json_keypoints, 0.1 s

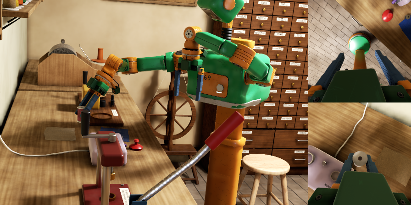R 512 -340 131, 55 -19 -81, -35 -94 -2, 30. L 278 -30 226, 0 0 -100, 0 -100 0, 80. Camera 1732 752 607, -82 -52 -25, -55 83 8
{"right": {"points": [445.6, -316.9, 228.1, 520.8, -316.1, 131.3, 503.3, -363.2, 130.3]}, "left": {"points": [278.0, -30.4, 346.0, 277.9, -80.1, 225.8, 277.6, 19.9, 226.1]}}

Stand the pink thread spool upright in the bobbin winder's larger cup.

{"right": {"points": [459.8, -274.1, 226.9, 531.5, -279.0, 130.3, 526.8, -298.6, 129.9]}, "left": {"points": [277.9, -30.0, 345.8, 277.9, -79.9, 225.8, 277.6, 20.1, 225.8]}}
